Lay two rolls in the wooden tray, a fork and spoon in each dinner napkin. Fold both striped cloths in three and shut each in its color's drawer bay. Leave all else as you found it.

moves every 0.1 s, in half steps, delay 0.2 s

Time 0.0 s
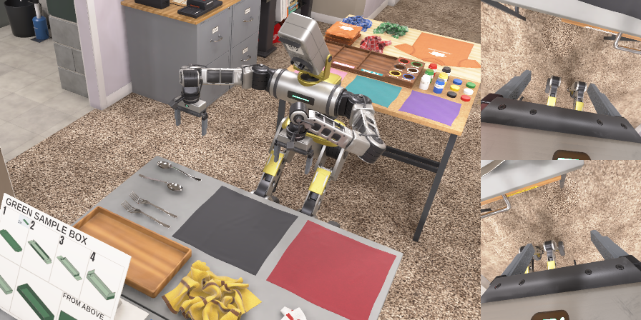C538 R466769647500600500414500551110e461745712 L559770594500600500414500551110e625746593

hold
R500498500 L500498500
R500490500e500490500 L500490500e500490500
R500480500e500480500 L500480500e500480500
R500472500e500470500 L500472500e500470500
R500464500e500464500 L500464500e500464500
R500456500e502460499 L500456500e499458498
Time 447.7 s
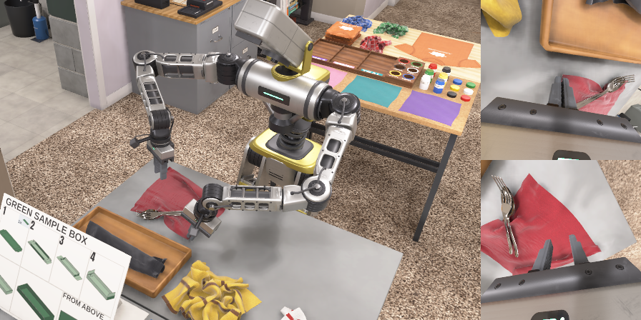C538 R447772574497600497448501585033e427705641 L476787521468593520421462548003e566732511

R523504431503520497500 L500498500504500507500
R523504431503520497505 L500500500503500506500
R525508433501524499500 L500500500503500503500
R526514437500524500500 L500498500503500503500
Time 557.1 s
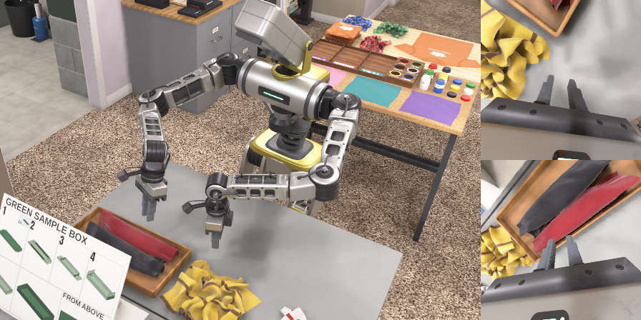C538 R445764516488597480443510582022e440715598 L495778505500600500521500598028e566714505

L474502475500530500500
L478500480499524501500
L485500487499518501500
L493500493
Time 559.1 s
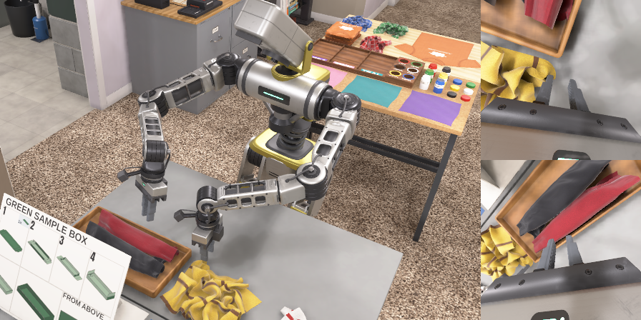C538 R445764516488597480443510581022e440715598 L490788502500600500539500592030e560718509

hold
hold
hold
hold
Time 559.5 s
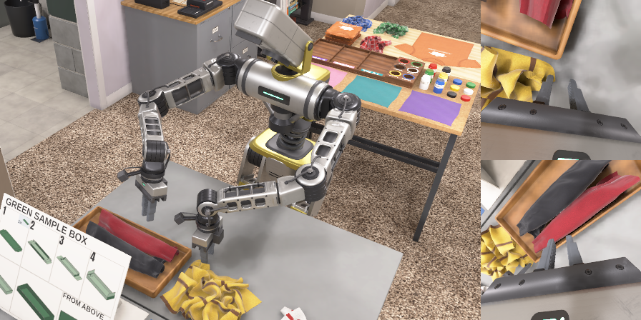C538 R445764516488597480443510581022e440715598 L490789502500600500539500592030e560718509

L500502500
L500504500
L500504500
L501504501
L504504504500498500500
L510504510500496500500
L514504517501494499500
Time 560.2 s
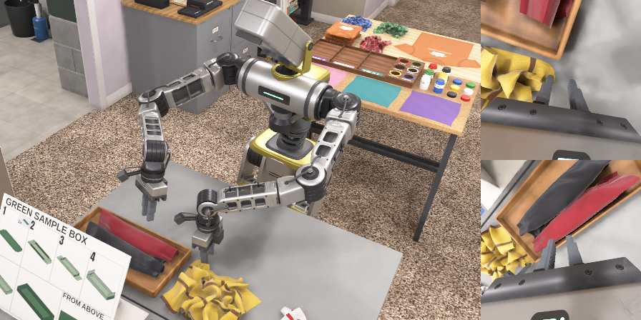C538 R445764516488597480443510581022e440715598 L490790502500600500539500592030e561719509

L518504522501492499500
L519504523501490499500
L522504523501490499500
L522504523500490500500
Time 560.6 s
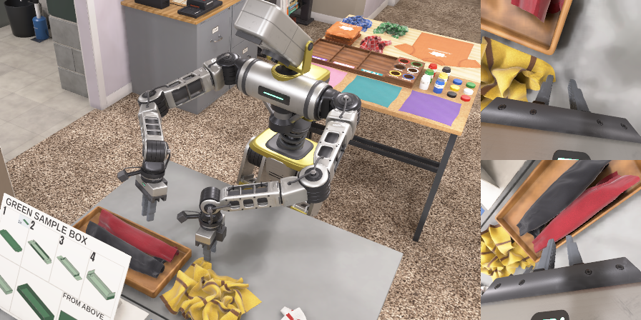C538 R445764516488597480443510581022e440715598 L493790505500600499534501594030e564719507

L519504523500490500500
L519504523501490499500
L521504525501490499500
L522504523501490499500
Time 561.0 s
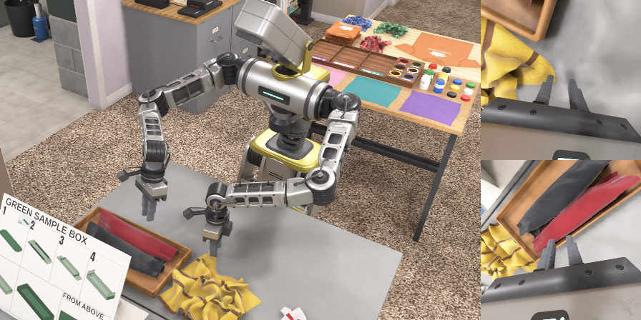C538 R445764516488597480443510581022e440715598 L497790510499600499527501596030e568720506

L522504523501490499500
L521504525501490499500
L521504525501490499500
L519504523501490499500
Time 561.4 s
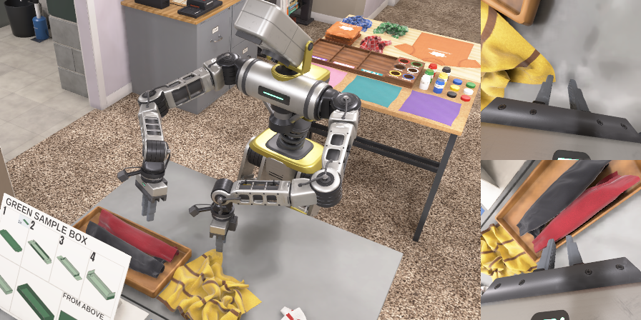C538 R445764516488597480443510581022e440715598 L501790515500600499520501598030e572720505

L521504522501490499500
L518504519501492499500
L514504515501494499500
hold
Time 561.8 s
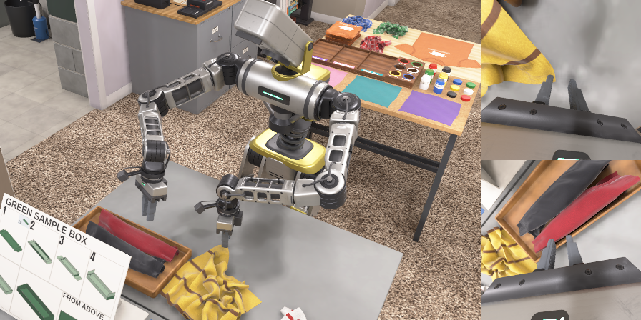C538 R445764516488597480443510581022e440715598 L505790520500600499513501599030e574721505

hold
hold
hold
L500496497
L502492496
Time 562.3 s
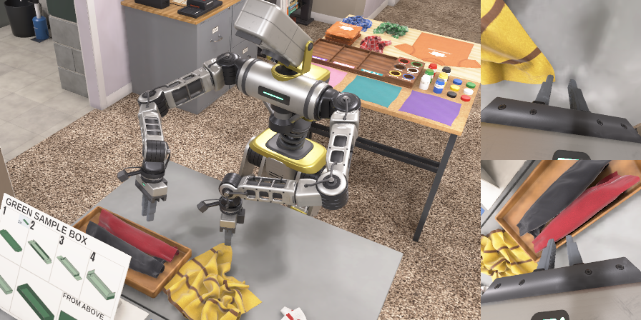C538 R445764516488597480443510581022e440715598 L506790521500600499511501599030e575721504

L500486492
L500484492
L500490494
hold
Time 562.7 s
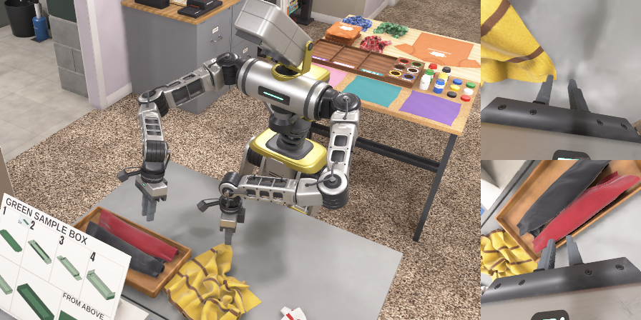C538 R445764516488597480443510581022e440715598 L506787520500600500511500599030e575720504

hold
L499500499500492500500
L497500494500484500500
L496500490500478500500
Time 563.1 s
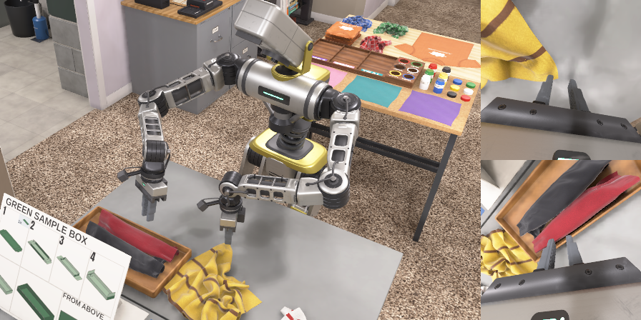C538 R445764516488597480443510581022e440715598 L506787519500600500508500600030e575720504

L496500487500472500500
L495500486500468500500
L495502486500468500500
L495506489500474500500
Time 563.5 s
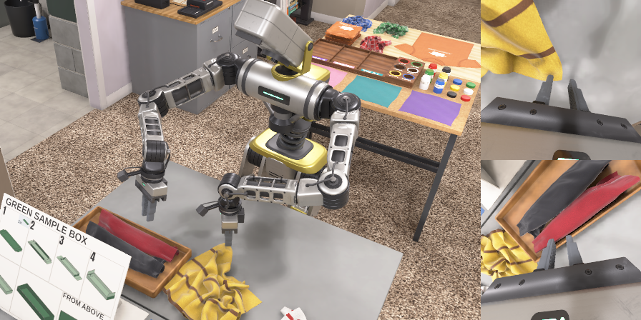C538 R445764516488597480443510581022e440715598 L505787517500600500488500599030e575721504

L496510490500480500500
L497510494500488500500
L499510499
L500508500
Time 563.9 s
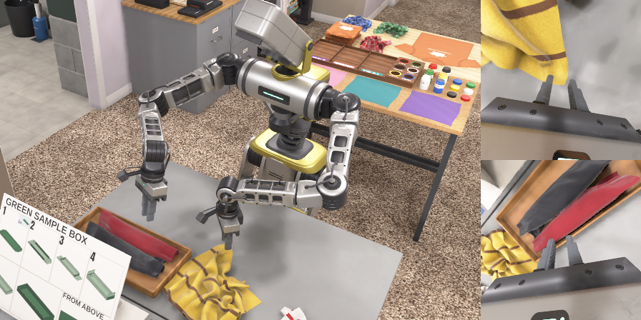C538 R445764516488597480443510581022e440715598 L504788515501600500473500596030e575722505

L500504500499500501500
L500500500
hold
hold
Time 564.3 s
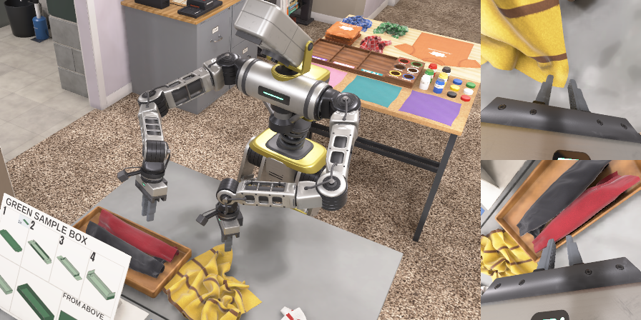C538 R445764516488597480443510581022e440715598 L504789515500600499472500596030e575723505

L500502500
L500506500
L500508500
L500508500
hold
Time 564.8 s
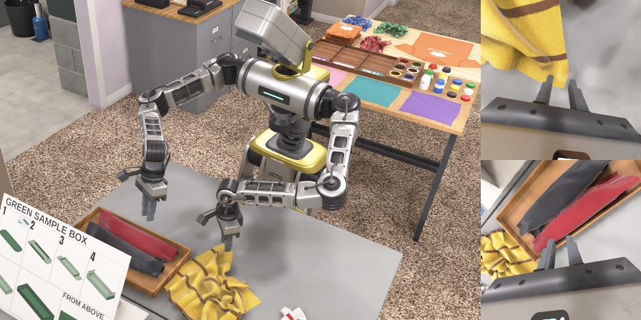C538 R445764516488597480443510581022e440715598 L504790515500600499472501596030e575723505

L500508500501500499495
hold
L501508501503500500494
L501506499
L501506499500500500496
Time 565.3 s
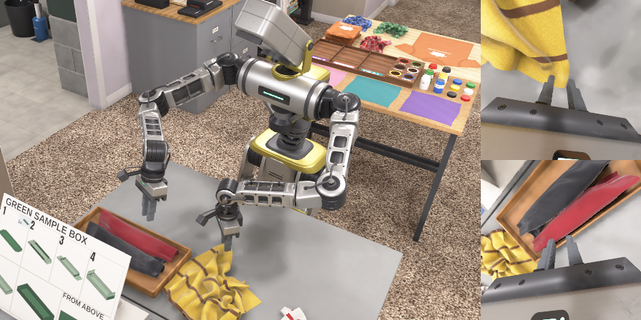C538 R445764516488597480443510581022e440715598 L504790514500600499472501596020e574723505

hold
L501508499500500500495
L503506497
L503506497503500500497
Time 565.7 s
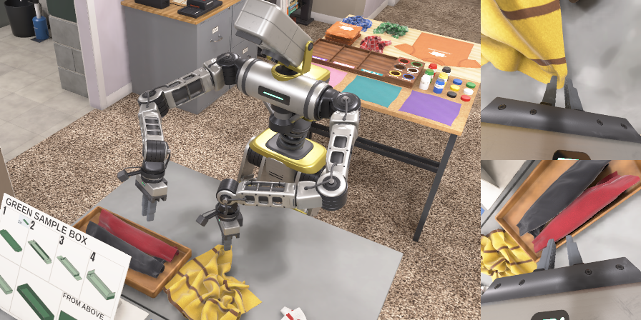C538 R445764516488597480443510581022e440715598 L504790514500600499472501596011e575723505

hold
L501508499500502500497
L503508497
hold
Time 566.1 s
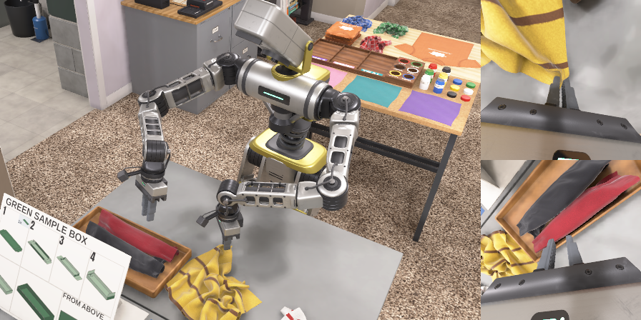C538 R445764516488597480443510581022e440715598 L504790513500600500472500596002e575723505

L503506497
hold
L502506496
hold
L501508499
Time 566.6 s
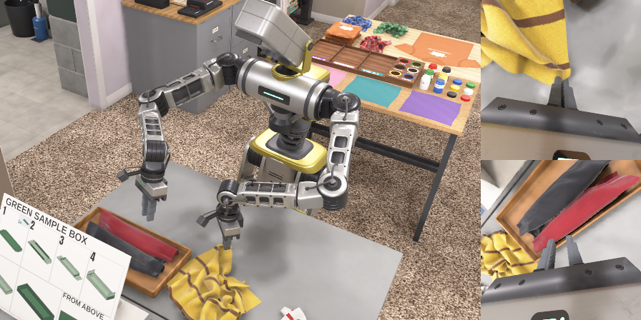C538 R445764516488597480443510581022e440715598 L505790513500600499473500596002e575723505

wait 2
L506494503
L515488508
L528484515500498500500
L538484522500494500500
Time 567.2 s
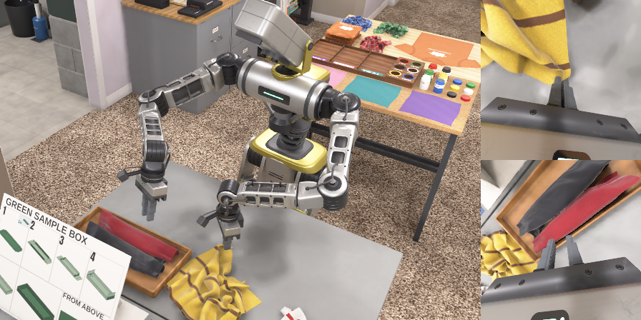C538 R445764516488597480443510581022e440715598 L505789513500600499472501596002e577722504

L543488525500490500500
L545492527501488499500
L546496528501484499500
L547498527500484500500
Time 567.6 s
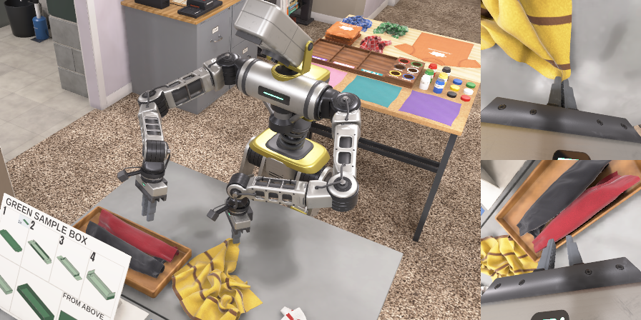C538 R445764516488597480443510581022e440715598 L514786518500600499467501594002e585722503

L547500527500484500500
L545500527500484500500
L543500528501486499500
L543500531501488499500e531498501
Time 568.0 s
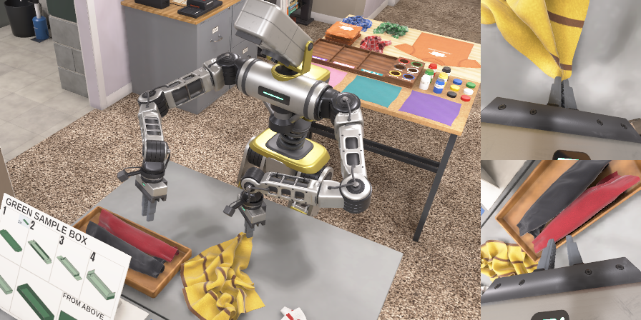C538 R445764516488597480443510581022e440715598 L524785524500600499456501590002e594723503

L543500531500490500500e531496501
L543500531500490500500
L543500534501490499500
L542500532501490499500
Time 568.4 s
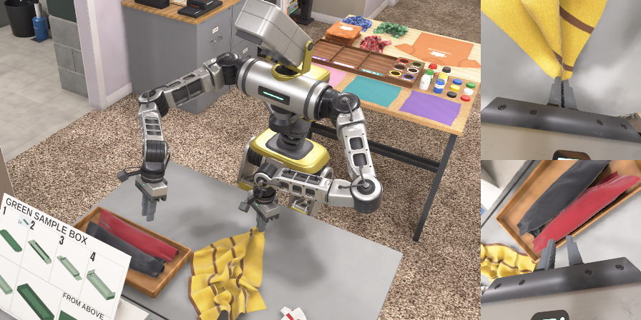C538 R445764516488597480443510581022e440715598 L534785531500600499448501585002e601723503

L532502525500494500500
L524502519500496500500
hold
L503500503
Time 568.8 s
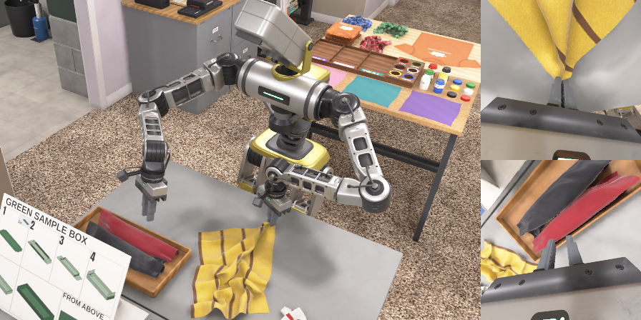C538 R445764516488597480443510581022e440715598 L542785537500600500443500582002e606724505

hold
hold
R517502506501508499505
R534504512503516494500
R552510517507522490500
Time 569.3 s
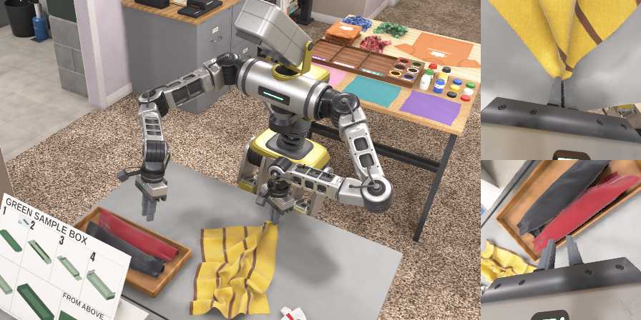C538 R445764516488597480444510582022e440715598 L543785538500600500442500582002e606724505

R567514522509526489500
R573518525509528489500
R573520525509528489500
R571524523509526492505
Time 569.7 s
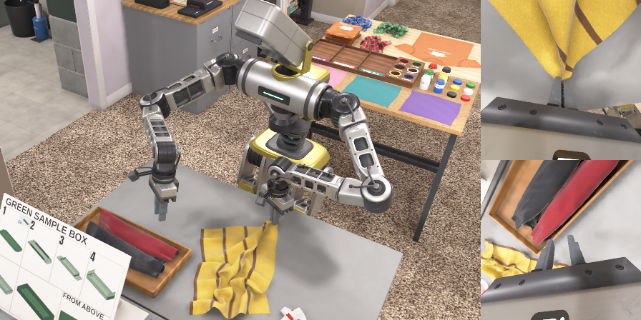C538 R458766520491599487460509591027e442718596 L543785538500600500442500582002e606724505

R572526520509524492500
R570528519509524492500
R567532519509522492497
R560542517509518495500
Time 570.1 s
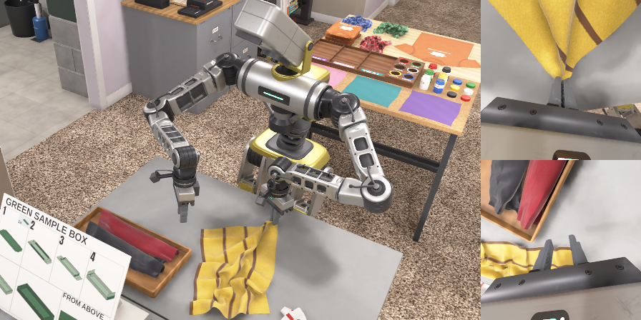C538 R473771525496600494479505598032e446723593 L543785538500600500442500582002e606724505

R550550516507512496500
R531548509503506497500
R511540503
R503524500
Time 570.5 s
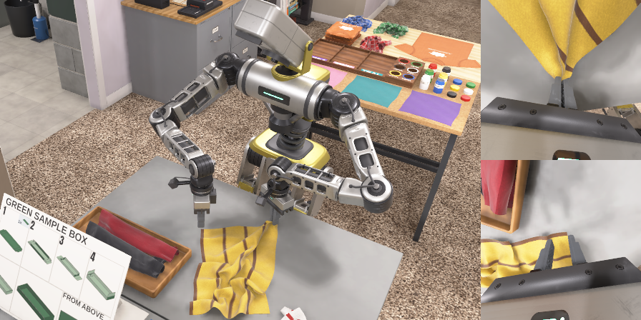C538 R486781529500600500491500600029e451729592 L543785538500600500442500582002e606724505

hold
hold
hold
R500502500
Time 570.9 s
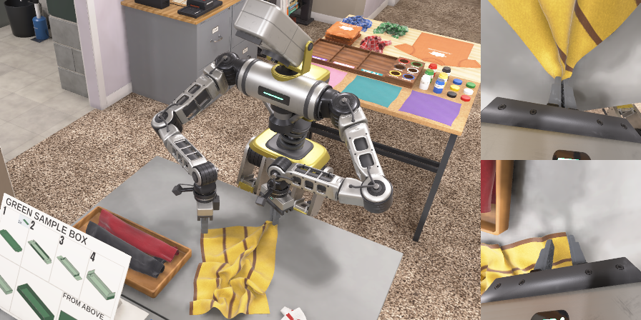C538 R486785529500600500491500600029e451730592 L542785538500600500442500582002e606724505

R501508501
R503514500
R503516500
R503514500
R503510500
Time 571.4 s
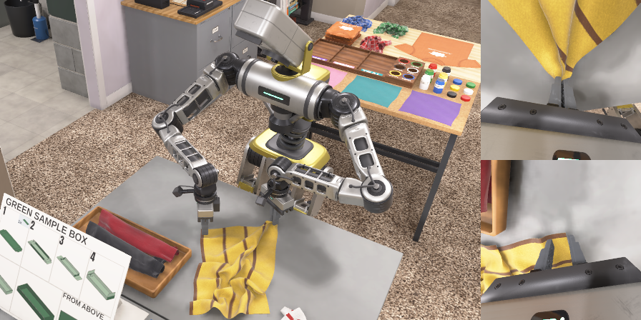C538 R487788529500600500491500600029e452731592 L543785538500600500442500582002e606724505

R501506499
R500502500
hold
hold
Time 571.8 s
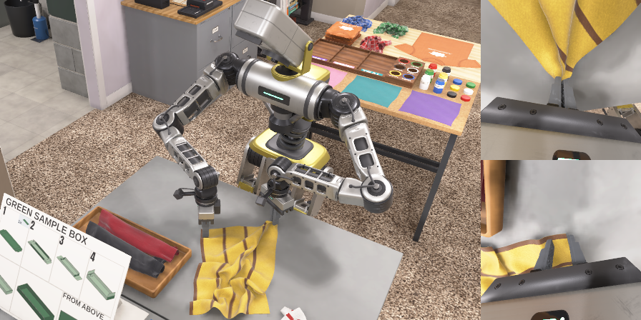C538 R487789529500600500491500600029e452732592 L543785538500600500442500582002e606724505

hold
R500502500
R500506500
R500508500
R500508500
hold
R500508500500500500495
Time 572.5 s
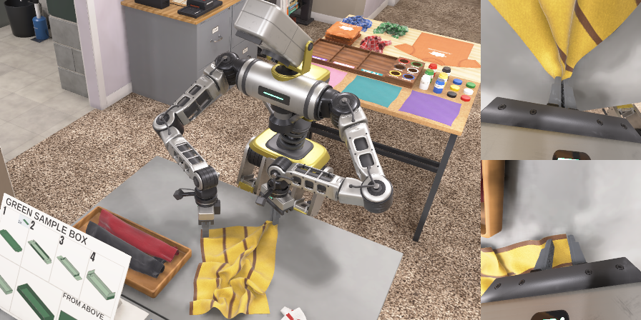C538 R487790529500600500491500600028e452732592 L543785538500600500442500582002e606724505

hold
R499508501503500500496
R500506500
R500508500503500500496 L500500500
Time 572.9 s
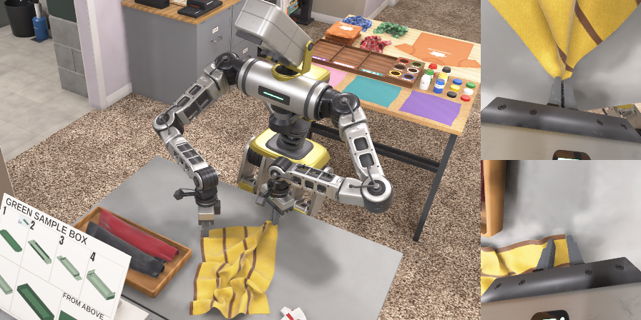C538 R487790528500600499491501600020e453732592 L543785538500600500442500582002e606724505

hold
R500506500500500500495
R499506499
R499506499503502500497
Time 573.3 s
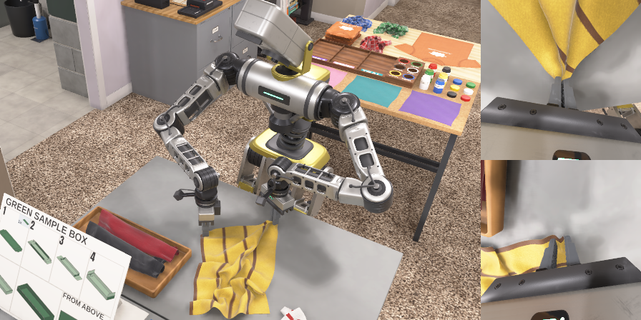C538 R487790528500600499491501600011e453732591 L543785538500600500442500582002e606724505

hold
R499508499500500500497
hold
R499506499
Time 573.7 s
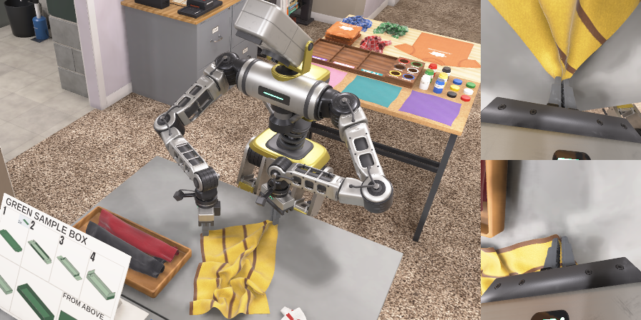C538 R487790527500600500491500600002e453732591 L543785538500600500442500582002e606724505

R500506497
hold
hold
hold
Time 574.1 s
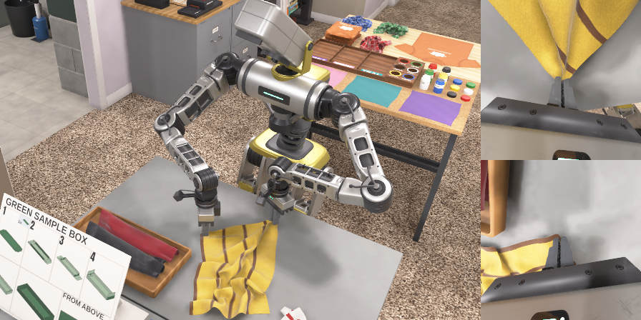C538 R487790527500600500491500600002e453732591 L543785538500600500442500582002e606724505

hold
R500508500
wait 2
R500498500 L500496497500506500500
R500488500 L503488494500516500500
R500474500499502501500 L506478492499526501500
R501460501499504501500 L506470489496532501500
R501454501496504501500 L505464487496534501500
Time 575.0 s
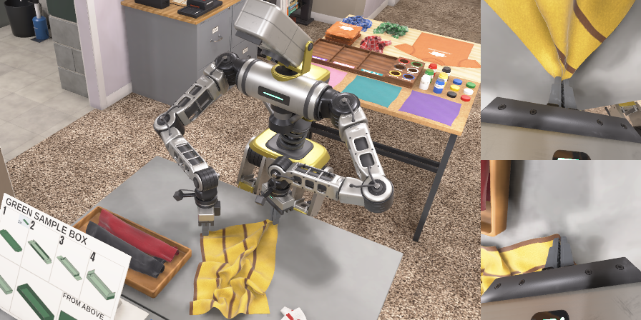C538 R487788527500600500492500600002e453731591 L543783537500600500449500586002e607722504

R500450500494506503500 L505458485496534501500
R500442500494508503500 L506452480493534501500
R500436500494508505500 L508446476491534503500
R500430500491510505500 L508438471490532504500
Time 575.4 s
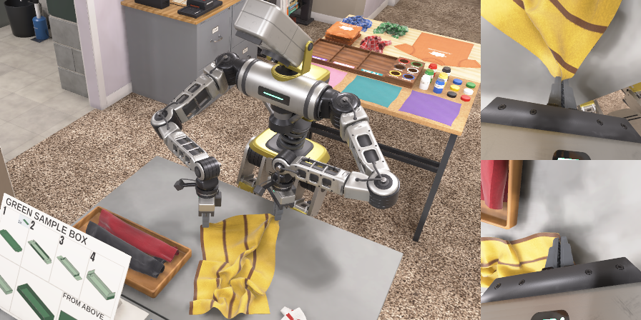C538 R488777527498600496496504600002e450726590 L544775534498600496473503596002e610716503

R501426499489512505500 L507432466489528503500e526452498
R501426499487514507500 L508430465486526502500
R500428497486514505500e487454495 L510432463484522504500
R501430499486514505500e485442495 L507432461483520505500
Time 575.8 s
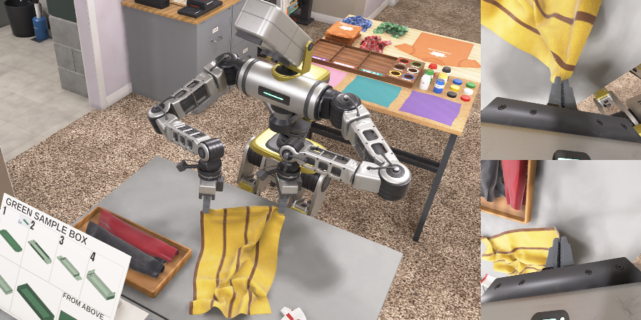C538 R488761527493599489503511599002e448719589 L546760527494599489496511599002e615706503

R501430499484516507500e486438497 L504430460483518505500
R501430499484516507500e490442498 L505430462483518505500
R501430499483514505500e492434500 L504430463483516505500
R499430499483514505500 L501430463482514504500
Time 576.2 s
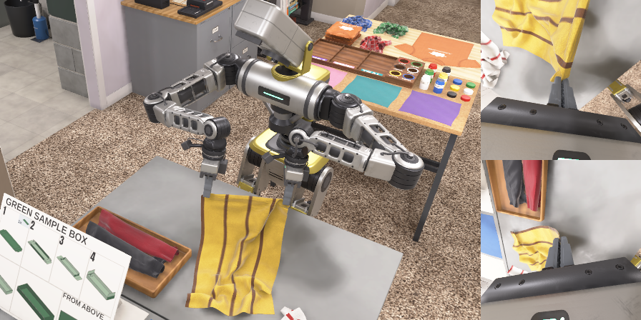C538 R488745527487597478514524596002e445707588 L547745519487597478511524597002e622699505

R499428499483514505500e496446504 L498428466482514504500
R499426499483512505500e497438506 L494426467482514504500
R497426500481512507500e498442507 L491428473482512504500
R496426498483512505500e503434511 L487428474482512504500
